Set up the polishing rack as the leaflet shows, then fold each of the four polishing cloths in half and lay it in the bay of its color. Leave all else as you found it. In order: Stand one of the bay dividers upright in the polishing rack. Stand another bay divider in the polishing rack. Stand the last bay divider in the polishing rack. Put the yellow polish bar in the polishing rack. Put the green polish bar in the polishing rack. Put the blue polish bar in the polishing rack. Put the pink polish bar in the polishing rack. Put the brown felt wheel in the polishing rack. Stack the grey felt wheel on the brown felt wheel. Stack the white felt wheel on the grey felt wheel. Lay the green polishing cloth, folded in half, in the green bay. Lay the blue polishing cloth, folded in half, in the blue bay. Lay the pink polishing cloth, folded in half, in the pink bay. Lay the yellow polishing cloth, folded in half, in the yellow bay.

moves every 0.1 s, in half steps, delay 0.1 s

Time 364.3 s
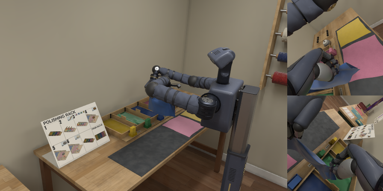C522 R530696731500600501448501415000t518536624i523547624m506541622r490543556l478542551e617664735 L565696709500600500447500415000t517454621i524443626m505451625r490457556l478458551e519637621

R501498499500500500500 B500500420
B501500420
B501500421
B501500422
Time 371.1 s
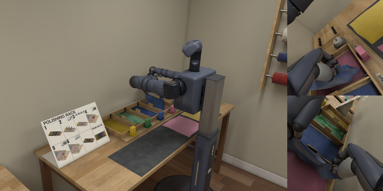C522 R514719800500600500437500422000t518537624i523547625m505540622r490543556l478542551e597674788 L546720774500600500437500422000t517454621i524443626m505452625r490457556l478458551e490654690

R485518481500502500500 L485516481
R485516481 L486512480
R485514478 L483512480
R483512477 L483514480
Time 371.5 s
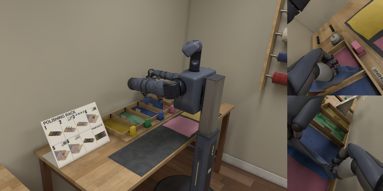C522 R511724796500600500436500423000t518537624i523547625m505540622r490543556l478542551e595677786 L543724769500600500437500423000t517454621i524443626m505452625r490457556l478458551e486656685

R482514476 L482514478
R483514477 L482512478
R482514478 L483514477e485498481
R482514478 L482516478
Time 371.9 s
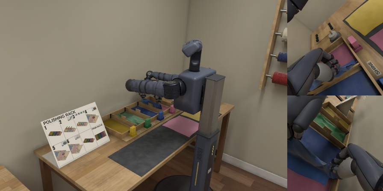C522 R507727791500600500436500423000t518537624i523547625m505540622r490543556l478542551e592679784 L539727765500600500436500423000t517454621i524443626m505452625r490457556l478458551e483657681

R483516480 L482516478
R482516481e488502495 L483518480
R482520484 L483520483
R485522487 L485522484
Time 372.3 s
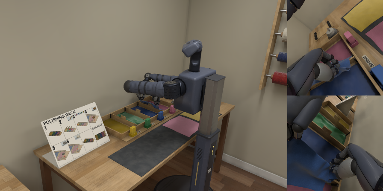C522 R503730787500600500436500423000t518537624i523547625m505540622r490543556l478542551e590679783 L535731761500600500437500423000t517454621i524443626m505452625r490457556l478458551e481659677

R488526487 L486524485
R491528489 L488526487
R491528489 L489526488
R489528488 L489528488
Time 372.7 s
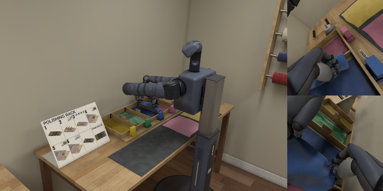C522 R500737784500600500436500423000t518537624i523547625m505540622r490543556l478542551e586682780 L532737757500600500436500423000t517454621i524443626m505452625r490457556l478458551e479663673

R491528486 L488528487e497508492
R489526485 L489524485
R486522482 L489520485
R485520481 L488520481
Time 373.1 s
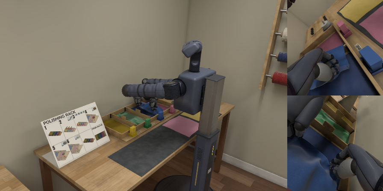C522 R498743780500600500436500423000t518537624i523547625m505540622r490543556l478542551e583684776 L529742754500600500436500423000t517454621i524443626m505452625r490457556l478458551e478665671

R483512477 L483514477
R482506476 L482508476
R480502477 L479504476
R480502477 L477504477500502500500
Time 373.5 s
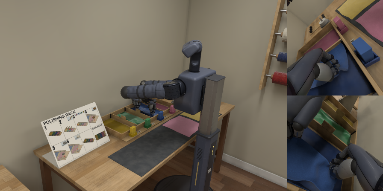C522 R494745776500600500436500423000t518537624i523547625m505540622r490543556l478542551e581685774 L526745750500600500437500423000t517454621i524443626m505452625r490457556l478458551e476666667

R480500474500502503500 L479502479
R480500474 L482500478
R485502481500500500500 L485500484
R488502487 L489502488
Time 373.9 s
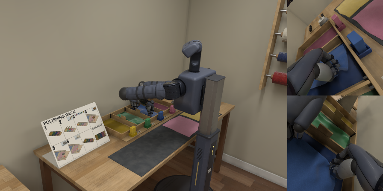C522 R490746771499600500436500423000t518537624i523547625m505540622r490543556l478542551e578685772 L522745745500600500436500423000t517454621i524443626m505452625r490457556l478458551e474666661

R494500492 L494502492
L497500497
hold
hold
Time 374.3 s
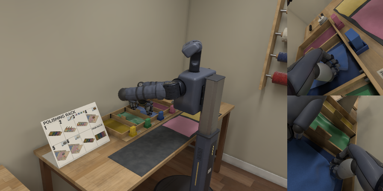C522 R488746769500600500436500423000t518537624i523547625m505540622r490543556l478542551e576685770 L520746743500600500436500423000t517454621i524443626m505452625r490457556l478458551e473666659

R501500501m499495497 Lt501484493
R502500504t500516494i499494497m500502499r500499502l500499501 Lt500492496i498509496m501503496r500501502l500501501
Rt498503499i501507501m501514503r500499503l501499503 Lt499506501i499499499m502492499r500501504l501501502
R501498501t497494501i501516502m501523504r500497508l501498507 L501498501t498517503i500492500m501484501r500504507l501502507
